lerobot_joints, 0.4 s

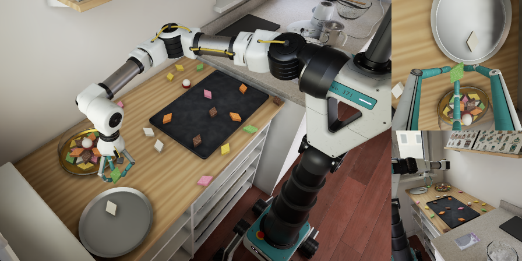R joints 63 76 -70 86 -100 77 -126, 514 -500 81, 11 -5 -99, 71 -69 12, 36, tips 0 -24 200, 22 12 199, -21 13 199. Torso joints 444. Base. Camera 699 83 915, -48 -47 -74, -70 71 0
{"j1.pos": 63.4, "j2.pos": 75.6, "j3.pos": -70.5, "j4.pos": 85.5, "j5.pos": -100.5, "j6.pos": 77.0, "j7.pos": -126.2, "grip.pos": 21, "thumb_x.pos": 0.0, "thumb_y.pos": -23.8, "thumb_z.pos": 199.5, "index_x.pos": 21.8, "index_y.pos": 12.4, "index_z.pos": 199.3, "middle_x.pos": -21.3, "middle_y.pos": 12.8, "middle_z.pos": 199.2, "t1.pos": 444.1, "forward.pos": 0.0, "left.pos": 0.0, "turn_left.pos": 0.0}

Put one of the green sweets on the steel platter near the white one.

{"j1.pos": 66.9, "j2.pos": 64.5, "j3.pos": -70.2, "j4.pos": 76.8, "j5.pos": -103.2, "j6.pos": 79.1, "j7.pos": -144.9, "grip.pos": 12, "thumb_x.pos": 0.0, "thumb_y.pos": -16.8, "thumb_z.pos": 197.9, "index_x.pos": 15.5, "index_y.pos": 5.9, "index_z.pos": 197.3, "middle_x.pos": -15.2, "middle_y.pos": 7.3, "middle_z.pos": 197.2, "t1.pos": 444.1, "forward.pos": 0.2, "left.pos": 0.2, "turn_left.pos": 0.0}
